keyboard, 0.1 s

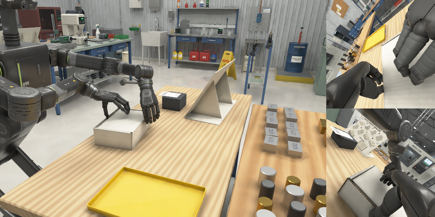R -205 449 1095, 33 94 0, 94 -33 1, 84, tips 15 -5 124, 21 94 126, 4 94 125, -13 94 122, -27 94 107. L -64 466 1061, 13 99 1, -11 0 99, 5, tips 13 -37 124, 21 -57 126, 4 -57 126, -12 -58 122, -28 -60 110. Base. Camera 538, 0 36 93, 100 -1 0

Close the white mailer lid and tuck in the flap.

R> a4 r12 s1 x9 thumb 0 2 0 L> d9 r9 w6
